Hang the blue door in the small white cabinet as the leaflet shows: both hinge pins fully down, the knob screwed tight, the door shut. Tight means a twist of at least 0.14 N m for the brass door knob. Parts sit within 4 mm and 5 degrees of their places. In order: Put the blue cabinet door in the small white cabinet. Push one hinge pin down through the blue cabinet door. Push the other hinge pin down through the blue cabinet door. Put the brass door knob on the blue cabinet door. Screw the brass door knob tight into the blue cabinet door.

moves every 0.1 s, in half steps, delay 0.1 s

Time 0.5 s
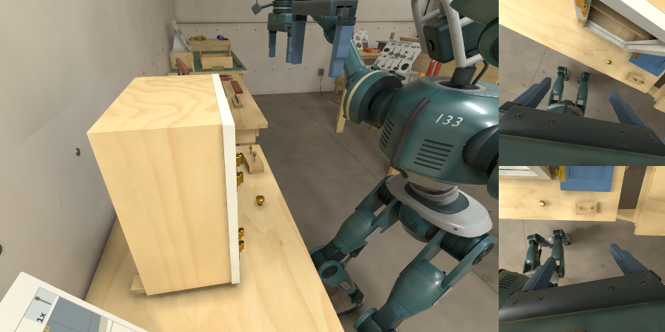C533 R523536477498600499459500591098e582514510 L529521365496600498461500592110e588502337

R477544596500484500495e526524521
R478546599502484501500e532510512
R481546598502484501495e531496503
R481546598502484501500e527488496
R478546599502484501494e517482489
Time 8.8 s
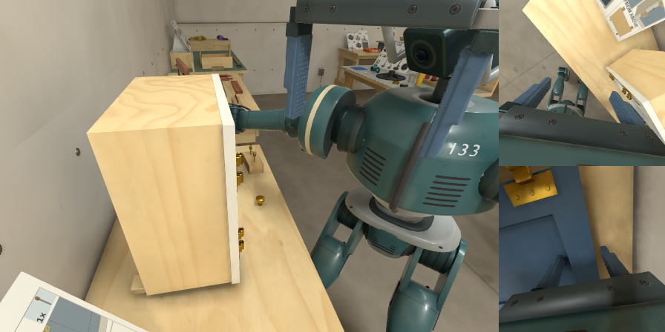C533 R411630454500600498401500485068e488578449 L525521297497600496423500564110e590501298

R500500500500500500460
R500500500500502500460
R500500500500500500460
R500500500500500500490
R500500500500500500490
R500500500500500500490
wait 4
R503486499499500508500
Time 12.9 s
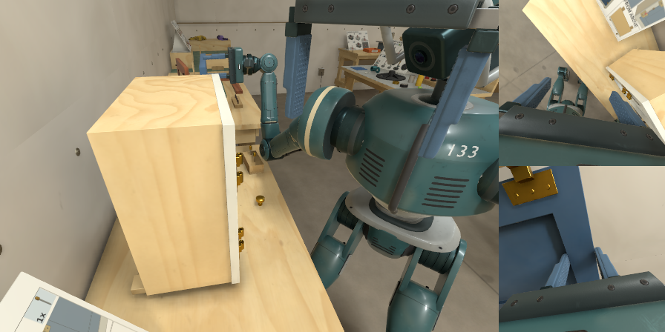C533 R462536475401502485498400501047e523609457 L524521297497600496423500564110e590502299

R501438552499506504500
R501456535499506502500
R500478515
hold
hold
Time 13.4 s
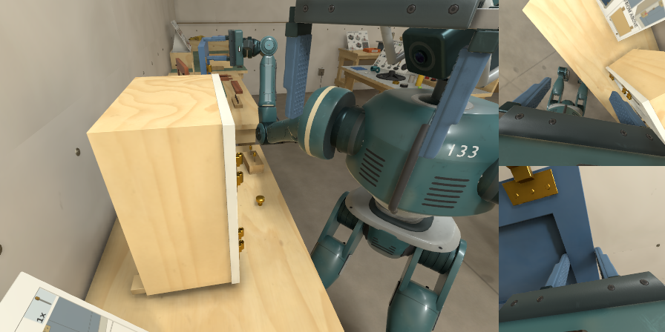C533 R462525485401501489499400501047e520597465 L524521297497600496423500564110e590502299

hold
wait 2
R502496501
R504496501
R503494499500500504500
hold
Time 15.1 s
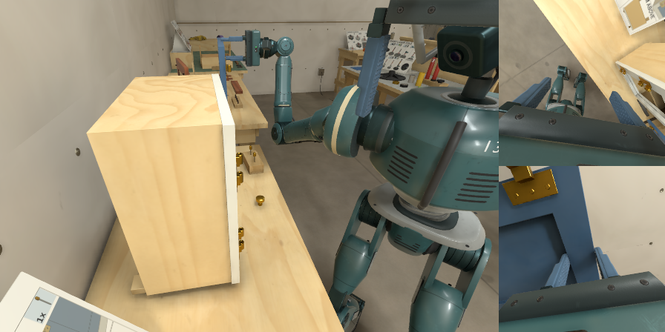C533 R479525486401500487500400501047e535597467 L546521300497600496422500562110e609502302

B453535512
B451536513
B450537513
B450536512
B452535512
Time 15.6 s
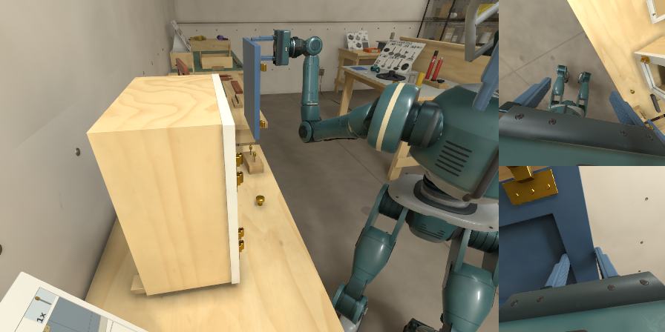C533 R505525487402500482500400501047e561597470 L581521304497600496419500558110e643502310

B454533512
B458531511
B463528509
B469524508
B475519506
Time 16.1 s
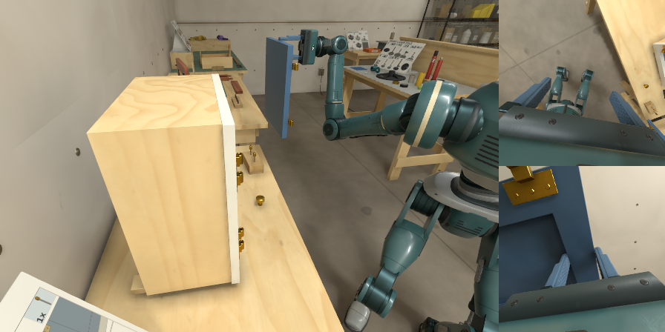C533 R529525490402500478500400501047e586597475 L612521310497600496417500555110e674502318

B481514505
B488509503
hold
hold
hold
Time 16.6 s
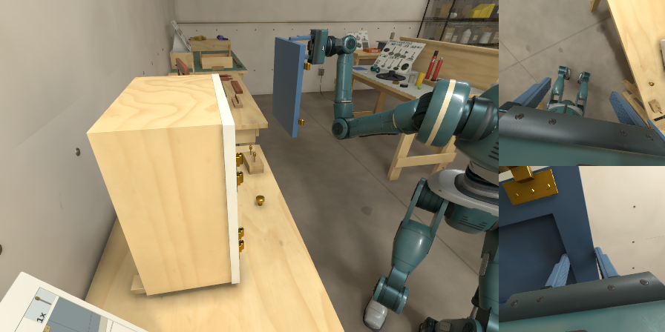C533 R536525491403500477500400501047e595597477 L621521312497600496416500554110e686502322

hold
hold
hold
hold
R494500476 L490508503502500505497
R487504450 L481516505507500509493
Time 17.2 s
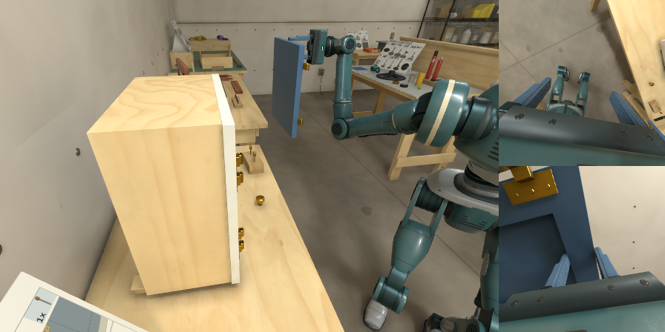C533 R535525490403500477500400501047e595597477 L621521312498600496416500554110e685502321

R479512427 L471524508510498513500
R477516416 L463526513511498517494
R479516412500500500500 L453534520513498522500
R481514411 L450540523516498526494
R477514410502500501500 L448544523518498526500
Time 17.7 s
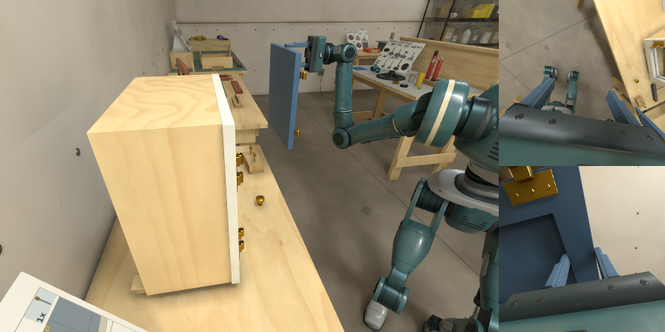C533 R530529472402500478500400502047e596604473 L612528315484599504416485553097e687504317

R474514408 L447544525516498526494
R473514410 L446546524516498526500e505520472
R475514411500500500500 L443546521518498526494
R476516413 L444542517518498526500
R476516413 L446540518516498526494
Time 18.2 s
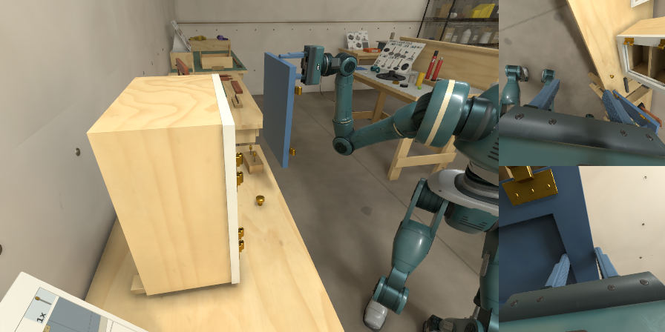C533 R523534448402499479500400502047e596608469 L597541322462591518422458547079e688510308

R477514416500500500500 L445540519516498526500
R477514416 L444542521518498526494
R475514415 L446542522518498526500
R473514414501502503500 L449540521516498526494
R475512415 L451540522516498526500e488538482
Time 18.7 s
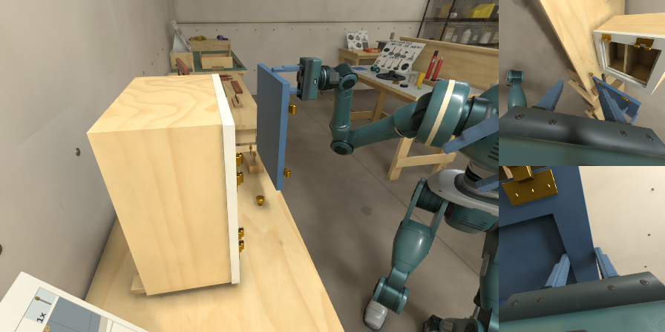C533 R516539425402500479500400502047e592607468 L582553328442576530434435537067e685520301

R479512417500500500500 L450538519516498526494
R478510418 L450538519516498526500
R476510418 L449538521516498526494
R476512413502502501500 L448540523516498526500
R474514413 L449540521518496526494
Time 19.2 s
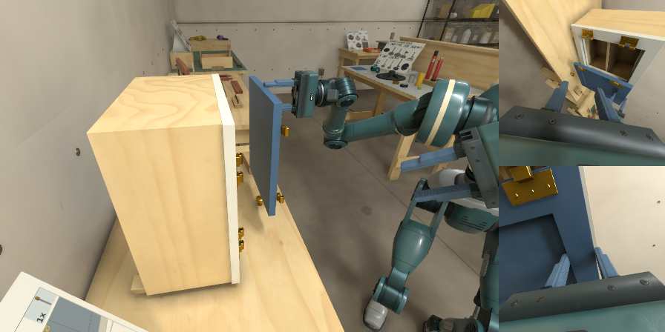C533 R509543403402499480501400502047e581599465 L567564334427556539450417525049e680533297

R472512423 L449538521518496526500
R470510435 L448538523516498526494
R472506450e465432491 L446538522516498526500
R475500465 L448536518516498526496
R478496479 L455532517514498525500
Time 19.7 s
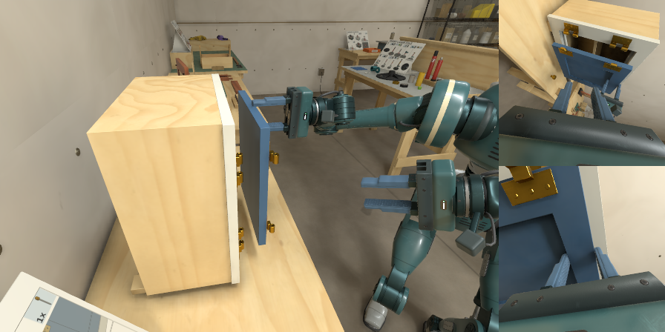C533 R502547383402500480500400502047e569583462 L552575340416531544471405510037e671555299

R480494492499502502500 L462530515512498520500
R486494499 L472522512509498514500
R491496501 L481514510508498512500
L492506503
L498502499501500503503
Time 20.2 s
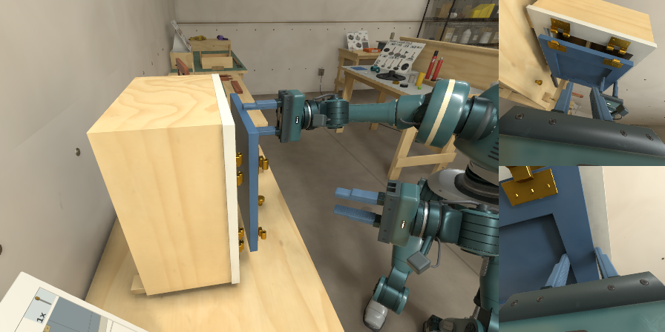C533 R497548380402500481500400502047e567576461 L542582344411512545487401500033e665576308

L500498500
L502498501500500500495
L502498501
hold
L500500500
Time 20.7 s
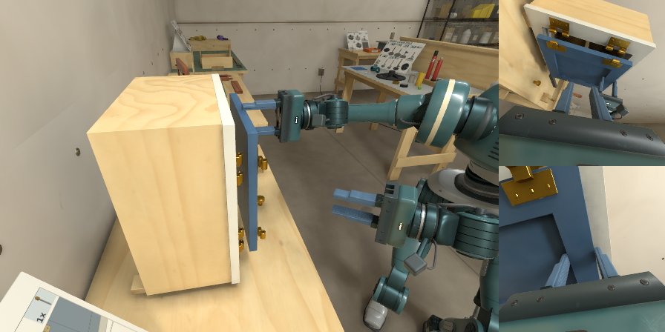C533 R497548380402500481500400502047e567576461 L542583344411511545488401499031e665578309

hold
hold
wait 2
R500494500
hold
R500494500
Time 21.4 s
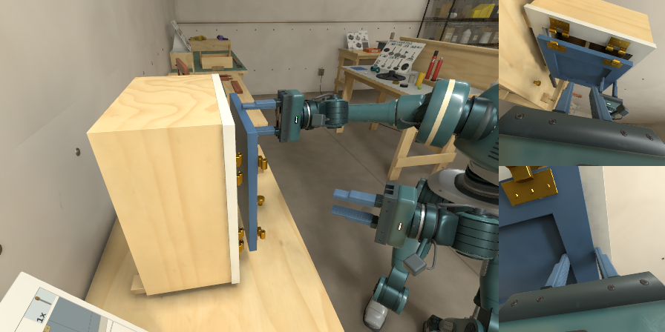C533 R497548380402500481500400502047e567576461 L542583344411511545488401499031e665578309

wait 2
R495498496501504503500
R488500493500508504500
R483500495500508504500
R484498498501506503500
R487496499
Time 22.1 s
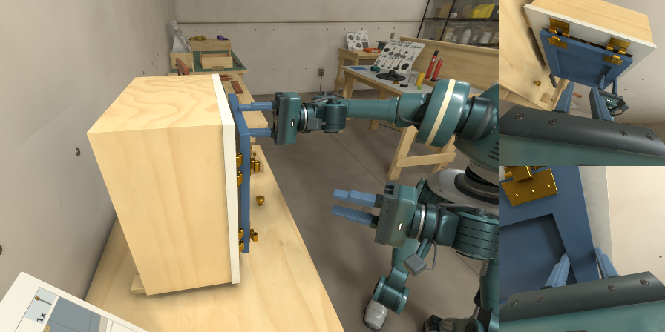C533 R494548379401498485502400502047e565569460 L542583344411511545488401499031e665578309

R494494500
hold
R500496500
hold
hold
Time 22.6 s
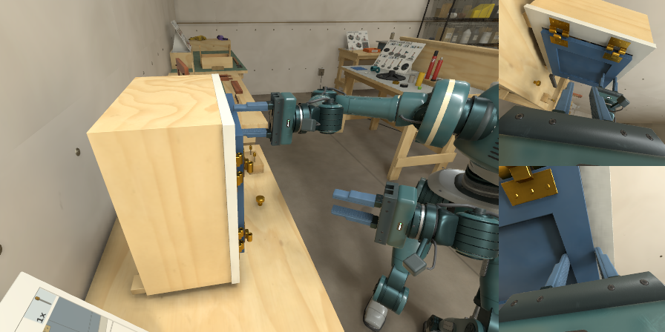C533 R492548379401498487502400501047e564566459 L542583344411511545488401499031e665578309

R497496501499502502500
R496498500
R496496500
R496496500
R497496501499500502500
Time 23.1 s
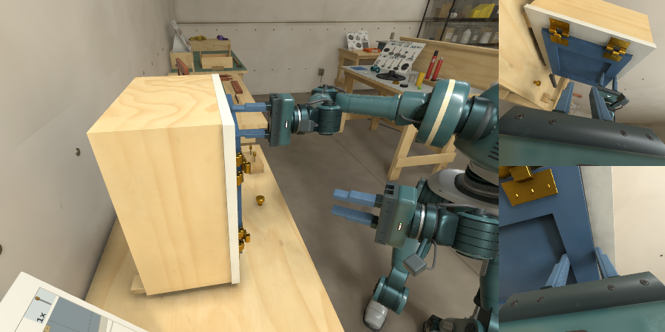C533 R491548379401498488502400502047e564564459 L542583344411511545488401499031e665578309

R497496501
hold
R499498502
hold
R500498500
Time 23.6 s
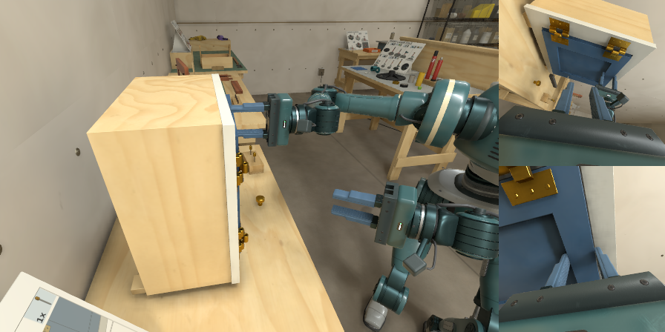C533 R490549379401498487502400502047e564564459 L542583344411511545488401499031e665578309

hold
R499498497
R496500499
R496500500
R493500502
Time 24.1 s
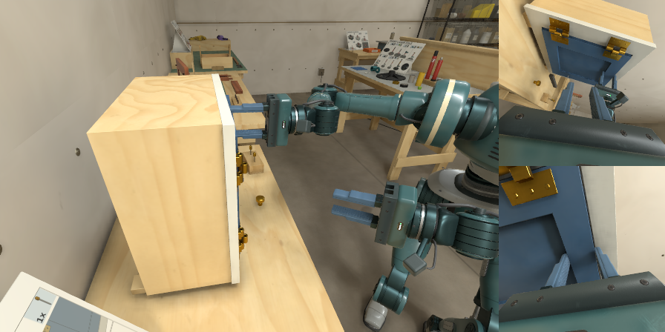C533 R489549379401498487502400502047e564563459 L542583344411511545488401499031e665578309

R492498499
R492498499
hold
hold
hold
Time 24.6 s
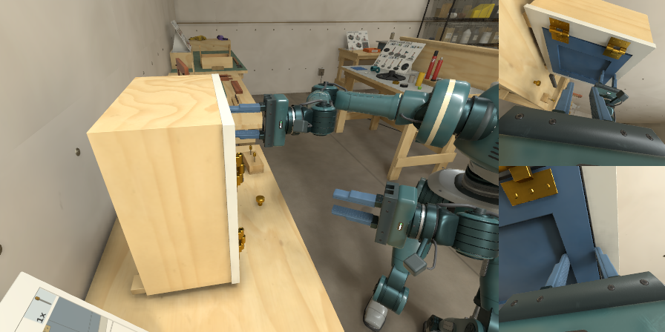C533 R488549379401498487502400503047e563562459 L542583344411511545488401499031e665578309

R500498500499500502500
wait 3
R500500500500500500514
R500500500500500500513
hold
hold
R506502500
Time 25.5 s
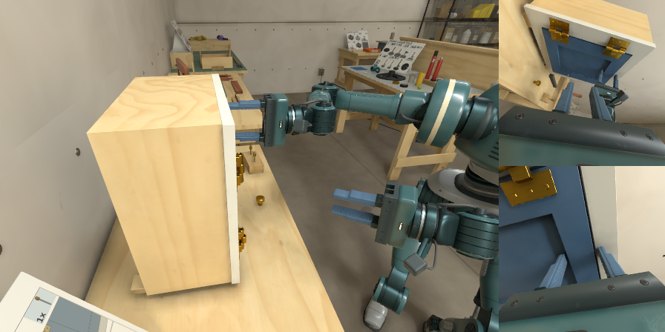C533 R488549379401498487502400503060e563561459 L542583344411511545488401499031e665578309

R522504504502500501500
R530518505502500501491
R520550504500498500500
R508578501500496500492
R500588500501496498500e518550509
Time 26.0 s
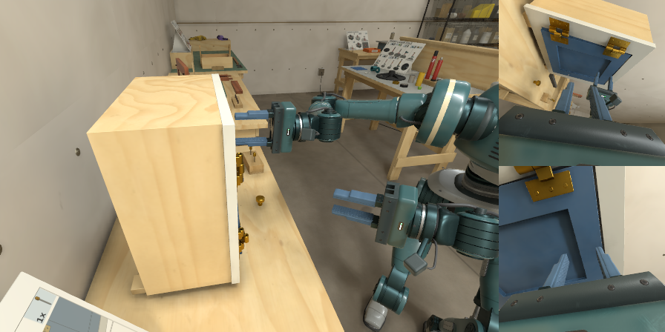C533 R493556379401498486502400502047e565571460 L542583344411511545488401499031e665578309

R496588499503496499491
R496586499500496500500
R496582499500494500495
R490566498e507520503
R484548498501498498500
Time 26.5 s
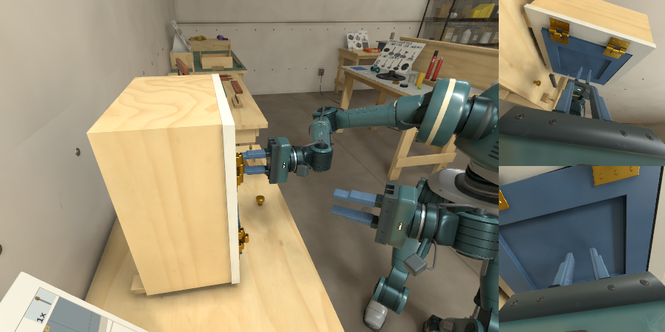C533 R492578379402499482501400501030e570583462 L542583344411511545488401499031e665578309

R478522496
R480504496
R484498498
R488500497
R488500497 L500500500
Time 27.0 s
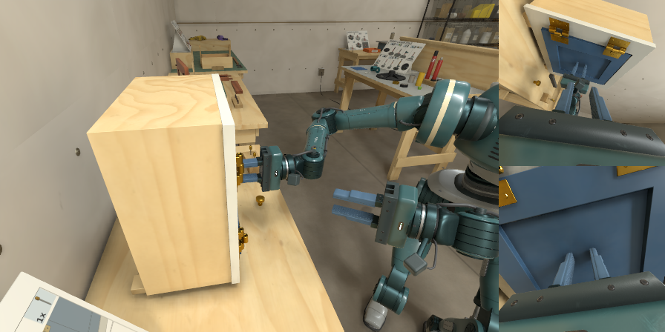C533 R487583378402499482500400501031e569584460 L542583344411511545488401499031e665578309

R490500498
hold
R497500501
hold
hold
R525500508
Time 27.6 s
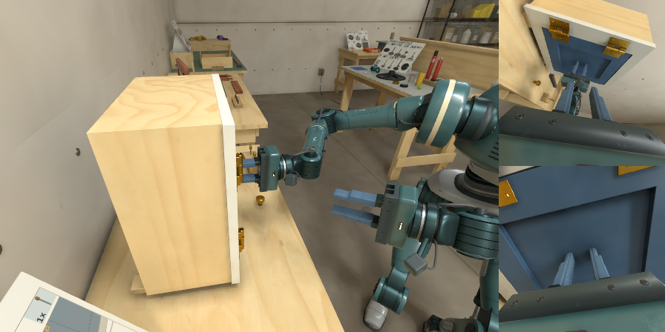C533 R486583378402499481500400501031e568584460 L542583344411511545488401499031e665578309

R549502517497500501500
R562508533487502499500
R557516552475508499500
R542526574462514498500
R528532588453518499500e583574528
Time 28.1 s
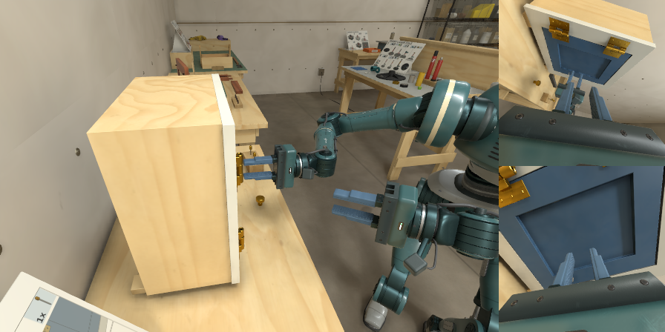C533 R498585387401498485500401513030e576590466 L542583344411511545488401499031e665578309

R521534594449520497500
R519532595449520497500
R519534595449520497500
R519536593447518499500e588548506
R517536593447518499500
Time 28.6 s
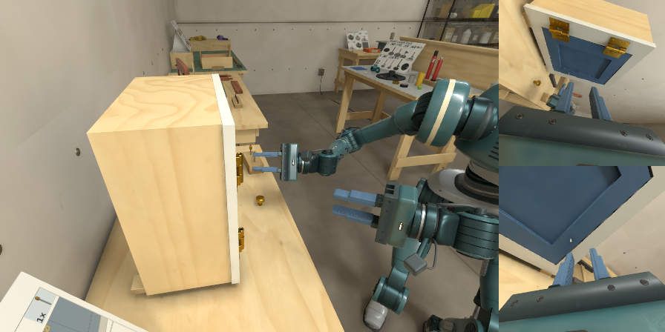C533 R503593414400498503504418557030e600608472 L542583344411511545488401499031e665578309

R516534590449518497504
R520536587449520497500
R520538585449520497500e569526488
R520540587449518497497
R520538592449518497500
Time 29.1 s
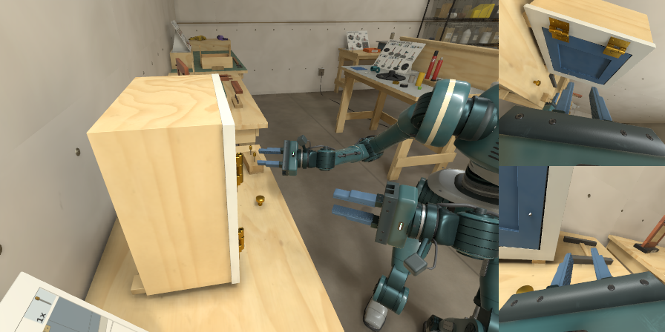C533 R508603439402506520515453587034e621617470 L542583344411511545488401499031e665578309

R520538592449518497500
R518534585454518497500e545504496
R515530572462514498500
R508524557470512499500
R500520543477508498500
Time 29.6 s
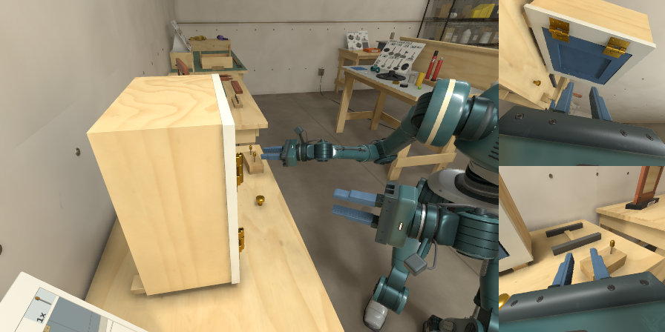C533 R513613463406518529528490596031e634619469 L542583344411511545488401499031e665578309

R494516532484506498500
R491510522489504500500
R488506515
R488504508498502499500
R490504505
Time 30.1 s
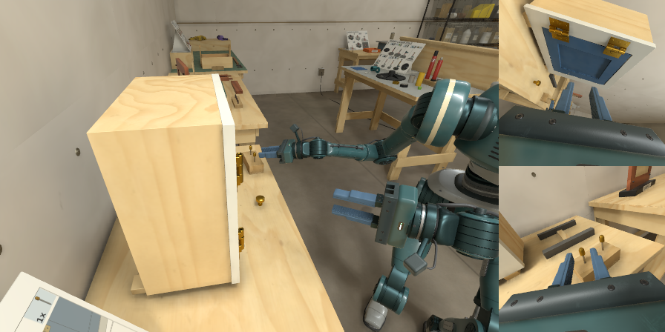C533 R511616470407522531532501595031e634619468 L542583344411511545488401499031e665578309

hold
hold
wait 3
R500502500
hold
hold
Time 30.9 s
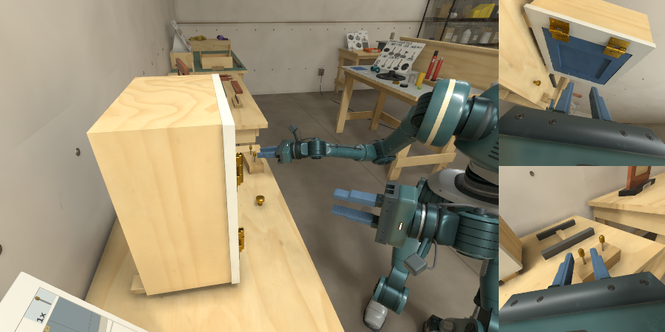C533 R510617470408522531532501595031e633620468 L542583344411511545488401499031e665578309

hold
R489502502
R477504504
R474506505
R479504505
R486504503
